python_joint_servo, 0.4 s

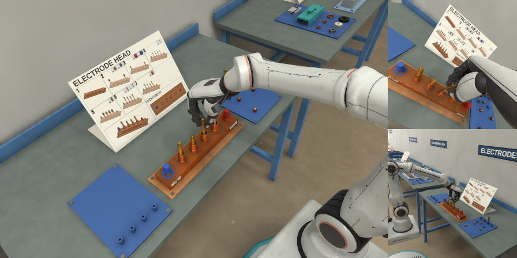R joints 5 -12 123 7 37 -32, 561 14 129, 4 2 -100, 99 12 4, 5, tips 21 54 176, 34 79 178, 8 81 178, -15 61 79, -31 60 72. Torso joints 408. Base. Camera 46 449 826, 54 -41 -73, -66 -75 -7
arm.servo_j([0.083, -0.206, 2.143, 0.119, 0.638, -0.555])
arm.gripper.move(0.005)
arm.move_thumb(0.021, 0.054, 0.176)
arm.move_index(0.034, 0.079, 0.178)
arm.move_middle(0.008, 0.081, 0.178)
arm.move_ring(-0.015, 0.061, 0.079)
arm.move_little(-0.031, 0.060, 0.072)
torso.move(0.408)
base.move(0.000, 0.000, 0.000)

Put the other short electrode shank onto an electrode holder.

arm.servo_j([0.083, -0.205, 2.148, 0.124, 0.630, -0.557])
arm.gripper.move(0.000)
arm.move_thumb(0.022, 0.065, 0.173)
arm.move_index(0.032, 0.074, 0.176)
arm.move_middle(0.008, 0.075, 0.175)
arm.move_ring(-0.015, 0.062, 0.079)
